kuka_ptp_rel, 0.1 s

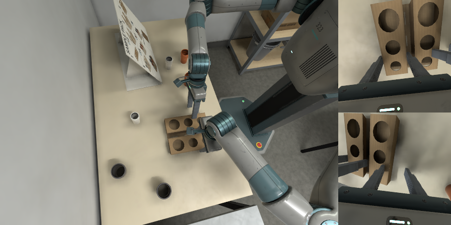R joints 78 19 -88 101 -98 72 -101, 560 64 37, -1 32 -95, 4 -95 -32, 63. L joints 78 46 -86 113 -99 86 -111, 553 218 36, 0 -4 -100, 4 -100 4, 72. Torso joints 660. Camera 765 365 779, -12 -38 -92, -99 15 6

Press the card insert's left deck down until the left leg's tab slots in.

R: GRIP(62.6)
L: PTP_REL {A1 0.28, A2 -0.65, A3 -0.50, A4 -0.07, A5 -0.40, A6 0.96, A7 0.43}
L: GRIP(62.4)
